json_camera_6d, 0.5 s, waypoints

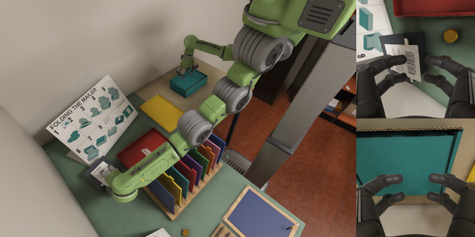R 48 -300 1298, -10 58 81, -69 54 -47, 40, tips 18 -28 130, 18 29 131, -18 28 130, -18 -28 130. L -294 274 848, -47 17 87, 56 82 14, 29, tips 19 23 131, 18 -23 130, -18 -23 131, -18 23 131. Base. Camera 1680, 0 -65 -76
{"right": {"position": [0.048, -0.300, 1.298], "rotation": [0.715, 0.609, -0.343, -0.691, 0.545, -0.474], "gripper": 0.040, "thumb": [0.018, -0.028, 0.130], "index": [0.018, 0.029, 0.131], "middle": [-0.018, 0.028, 0.130], "ring": [-0.018, -0.028, 0.130]}, "left": {"position": [-0.294, 0.274, 0.848], "rotation": [0.683, -0.552, 0.479, 0.560, 0.816, 0.141], "gripper": 0.029, "thumb": [0.019, 0.023, 0.131], "index": [0.018, -0.023, 0.130], "middle": [-0.018, -0.023, 0.131], "ring": [-0.018, 0.023, 0.131]}, "base": [0.000, 0.000, 0.000]}

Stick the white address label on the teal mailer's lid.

{"right": {"position": [0.048, -0.300, 1.298], "rotation": [0.715, 0.609, -0.343, -0.691, 0.544, -0.475], "gripper": 0.041, "thumb": [0.018, -0.028, 0.131], "index": [0.018, 0.029, 0.131], "middle": [-0.018, 0.028, 0.130], "ring": [-0.018, -0.028, 0.130]}, "left": {"position": [-0.308, 0.273, 0.865], "rotation": [0.684, -0.548, 0.482, 0.556, 0.819, 0.144], "gripper": 0.029, "thumb": [0.019, 0.023, 0.131], "index": [0.018, -0.023, 0.130], "middle": [-0.018, -0.023, 0.131], "ring": [-0.018, 0.023, 0.130]}, "base": [0.000, 0.000, 0.000]}
